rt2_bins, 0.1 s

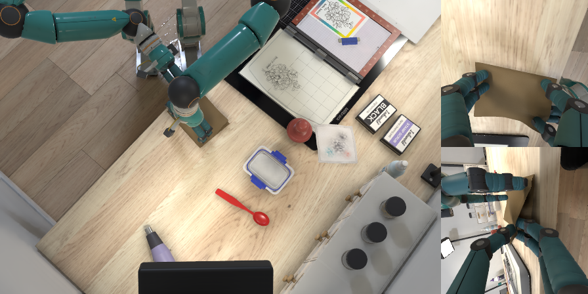R 525 77 778, 74 58 -36, -28 -22 -93, 0, tips 0 -6 147, 12 7 149, -12 6 148. L 612 69 767, -3 2 -100, -69 -73 0, 85, tips 0 52 145, 12 -50 146, -12 -50 147. Camera 1041 71 1995, -28 6 -96, 8 100 4

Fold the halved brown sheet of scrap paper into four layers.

0 128 128 128 128 128 128 255 128 128 128 128 128 128 128 128 128 128 128 128 128 128 128 84 128 128 128 128 128 128 128 128 128
